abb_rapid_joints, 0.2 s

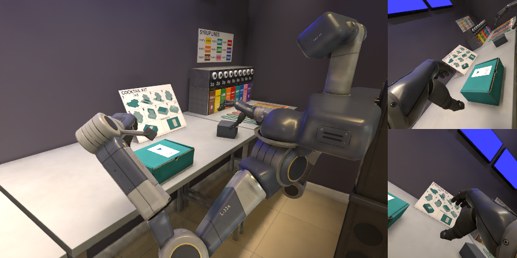R joints 13 19 -23 142 -2 -72 8, 465 -144 1087, 78 9 -63, 62 8 78, 80, tips 15 -1 125, 21 94 125, 4 94 126, -12 95 122, -28 95 107. L joints 72 63 -38 87 -72 82 138, 493 335 1097, 41 -45 -79, -53 59 -61, 80, tips 15 1 125, 21 -95 126, 4 -94 125, -12 -95 122, -27 -95 107. Torso joints 512. Base. Camera -102 743 1368, 61 -73 -31, -75 -66 4
T_ROB_R: MoveAbsJ [12.8,18.7,-22.8,142.4,-2.2,-71.6,7.6], vmax, fine, tool0;
T_ROB_R: g_MoveTo 80.1;
T_ROB_R: Set_thumb [14.6,-0.8,124.7];
T_ROB_R: Set_index [21.3,94.0,125.5];
T_ROB_R: Set_middle [3.8,94.5,125.6];
T_ROB_R: Set_ring [-12.4,94.7,121.6];
T_ROB_R: Set_little [-27.8,95.4,106.8];
T_ROB_L: MoveAbsJ [71.7,62.6,-37.6,86.6,-71.7,82.4,137.9], vmax, fine, tool0;
T_ROB_L: g_MoveTo 79.9;
T_ROB_L: Set_thumb [14.7,0.6,124.8];
T_ROB_L: Set_index [20.9,-94.5,125.8];
T_ROB_L: Set_middle [3.9,-94.0,125.0];
T_ROB_L: Set_ring [-12.3,-94.7,121.8];
T_ROB_L: Set_little [-27.5,-95.3,106.9];
Set_torso [512.4];
Set_base [0.0,0.0,0.0];

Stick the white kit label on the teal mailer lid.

Stop;
